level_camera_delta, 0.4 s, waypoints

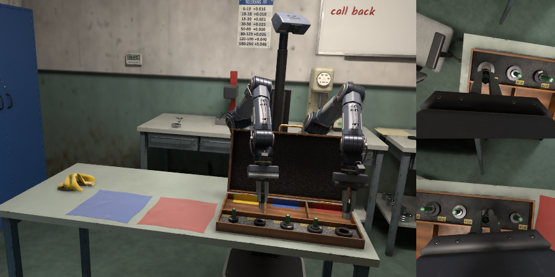R 216 515 1177, -1 91 -41, -100 -1 2, 13. L 513 517 1127, -4 97 -24, -99 0 14, 14. Base. Camera 636, 1 24 97, 100 -3 0

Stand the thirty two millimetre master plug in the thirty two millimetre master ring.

R499513500500500500487 L498513499500500500486 B500500500
